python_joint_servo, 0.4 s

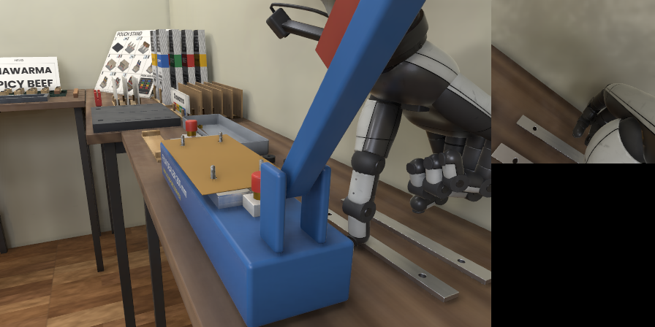R joints 26 24 77 5 57 -51, 718 -229 20, -3 0 -100, 100 2 -3, 50, tips 21 6 177, 25 92 156, 9 62 105, -14 57 94, -30 56 84. Torso joints 204. Base. Camera 411 -507 205, 37 88 -31, 92 -39 0
arm.servo_j([0.445, 0.414, 1.341, 0.093, 0.996, -0.898])
arm.gripper.move(0.050)
arm.move_thumb(0.021, 0.006, 0.177)
arm.move_index(0.025, 0.092, 0.156)
arm.move_middle(0.009, 0.062, 0.105)
arm.move_ring(-0.014, 0.057, 0.094)
arm.move_little(-0.030, 0.056, 0.084)
torso.move(0.204)
base.move(0.000, 0.000, 0.000)

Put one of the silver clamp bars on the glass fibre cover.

arm.servo_j([0.450, 0.408, 1.384, 0.156, 0.935, -0.929])
arm.gripper.move(0.035)
arm.move_thumb(0.022, 0.022, 0.173)
